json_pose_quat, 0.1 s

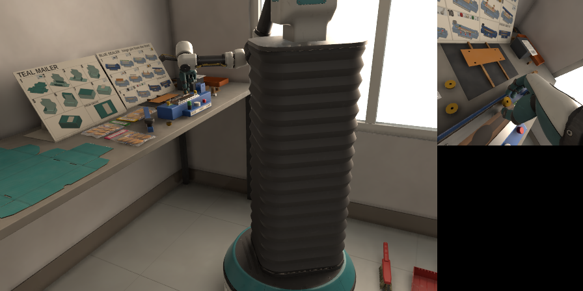R 376 -482 865, 1 1 -100, -10 -100 -1, 30, tips 15 24 124, 24 70 126, 6 70 125, -10 41 66, -22 39 60. Base. Camera 397 1229 1277, -9 -92 -38, -99 12 -5
{"arm": {"position": [0.376, -0.482, 0.865], "rotation": [0.004, -0.999, 0.049, -0.005], "gripper": 0.030, "thumb": [0.015, 0.024, 0.124], "index": [0.024, 0.070, 0.126], "middle": [0.006, 0.070, 0.125], "ring": [-0.010, 0.041, 0.066], "little": [-0.022, 0.039, 0.060]}, "base": [0.000, 0.000, 0.000]}

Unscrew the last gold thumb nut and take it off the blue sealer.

{"arm": {"position": [0.377, -0.481, 0.865], "rotation": [0.000, -0.967, 0.256, -0.001], "gripper": 0.022, "thumb": [0.015, 0.028, 0.124], "index": [0.024, 0.064, 0.125], "middle": [0.006, 0.066, 0.125], "little": [-0.021, 0.039, 0.060]}}
